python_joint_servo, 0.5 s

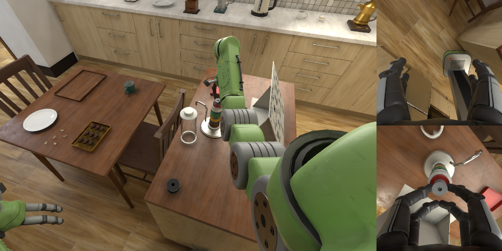R joints 27 52 6 54 120 143 103, 606 -484 204, -1 -6 -100, 99 -13 0, 24, tips 19 -19 147, 18 22 147, -18 6 143, -18 -7 143. L joints 18 -36 95 59 70 -160 142, 416 307 202, 0 0 -100, 0 -100 0, 126, tips 18 74 147, 18 -74 147, -18 -74 147, -18 74 147. Torso joints 835. Base. Head -28 50. Camera 102 -37 797, 57 -30 -77, -47 -88 0
right.servo_j([0.474, 0.907, 0.105, 0.934, 2.097, 2.491, 1.796])
right.gripper.move(0.024)
right.move_thumb(0.019, -0.019, 0.147)
right.move_index(0.018, 0.022, 0.147)
right.move_middle(-0.018, 0.006, 0.143)
right.move_ring(-0.018, -0.007, 0.143)
left.servo_j([0.318, -0.633, 1.650, 1.026, 1.225, -2.786, 2.477])
left.gripper.move(0.126)
left.move_thumb(0.018, 0.074, 0.147)
left.move_index(0.018, -0.074, 0.147)
left.move_middle(-0.018, -0.074, 0.147)
left.move_ring(-0.018, 0.074, 0.147)
torso.move(0.835)
base.move(0.000, 0.000, 0.000)
head.move(-0.489, 0.871)

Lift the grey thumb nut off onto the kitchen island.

right.servo_j([0.472, 0.862, 0.202, 0.877, 2.229, 2.387, 0.840])
right.gripper.move(0.010)
right.move_thumb(0.019, -0.007, 0.143)
right.move_index(0.018, 0.006, 0.142)
right.move_middle(-0.018, 0.002, 0.142)
right.move_ring(-0.018, -0.004, 0.142)
left.servo_j([0.319, -0.633, 1.649, 1.027, 1.225, -2.786, 2.476])
head.move(-0.487, 0.871)
